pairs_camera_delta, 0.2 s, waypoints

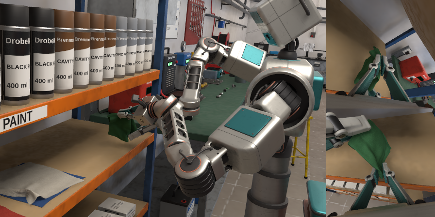R -124 110 1480, -87 47 14, 3 -23 97, 12. L -163 21 1441, -72 8 69, 42 -75 52, 3. Camera 1424, 9 -97 -23

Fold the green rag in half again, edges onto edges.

R: position x=-1 y=-1 z=-5 grip=-4 | L: position x=+0 y=+0 z=+0 grip=-3
